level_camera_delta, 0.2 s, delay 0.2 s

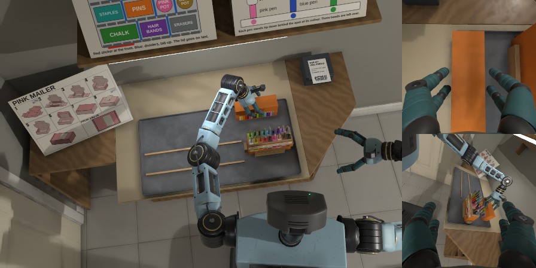R 328 1411 506, -87 45 20, -5 -49 87, 112, tips 19 -66 131, 19 66 131, -19 66 131, -19 -66 131. L 60 1639 806, 41 91 4, 11 0 -99, 69, tips 19 43 131, 19 -43 131, -19 -43 131, -19 42 131. Base. Camera 1729, -10 92 38, 99 10 0

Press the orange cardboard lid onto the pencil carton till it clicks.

R500500500500500500500i500500500m500500500r500500499 L501512501500500500501t500500500i500500500m500499500r500500500 B500500500
